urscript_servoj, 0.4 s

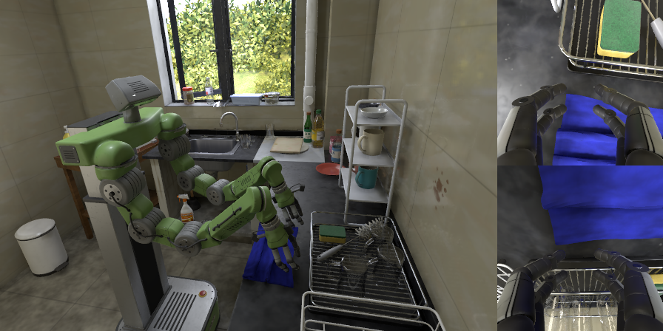R joints 1 21 43 69 127 138 37, 664 -207 67, 42 0 -91, 1 100 0, 43, tips 18 -29 146, 18 29 146, -18 29 147, -18 -29 147. L joints -20 28 38 64 118 136 -121, 665 37 68, 42 4 -91, 9 -100 0, 42, tips 19 29 147, 18 -29 146, -18 -29 146, -18 29 146. Torso joints 525. Camera 715 -945 739, -22 89 -40, 98 21 -5
servoj([0.0168, 0.3718, 0.7552, 1.1964, 2.2236, 2.4164, 0.6428]) # right
rq_move(169) # right
set_thumb([0.018, -0.029, 0.146]) # right
set_index([0.018, 0.029, 0.146]) # right
set_middle([-0.018, 0.029, 0.147]) # right
set_ring([-0.018, -0.029, 0.147]) # right
servoj([-0.3411, 0.4969, 0.6595, 1.1148, 2.0673, 2.3706, -2.1147]) # left
rq_move(171) # left
set_thumb([0.019, 0.029, 0.147]) # left
set_index([0.018, -0.029, 0.146]) # left
set_middle([-0.018, -0.029, 0.146]) # left
set_ring([-0.018, 0.029, 0.146]) # left
set_torso([0.525])

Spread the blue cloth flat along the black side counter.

servoj([0.0707, 0.3614, 0.7209, 1.2066, 2.3229, 2.3655, 0.5661]) # right
servoj([-0.3211, 0.4851, 0.6195, 1.1409, 2.1958, 2.2836, -2.1824]) # left
set_index([0.018, -0.029, 0.147]) # left
set_middle([-0.018, -0.030, 0.146]) # left
set_torso([0.514])
